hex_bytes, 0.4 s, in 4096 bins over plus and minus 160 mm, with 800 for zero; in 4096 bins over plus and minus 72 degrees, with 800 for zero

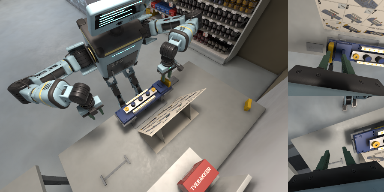R -302 644 320, 0 100 0, 82 0 57, 41. L 99 639 565, 1 100 0, -82 1 -57, 36. Base. Camera 887, -6 83 56, 100 7 0

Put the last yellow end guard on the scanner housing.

8008008008008008009F8800800800800800800ACD9AF9CA6BB
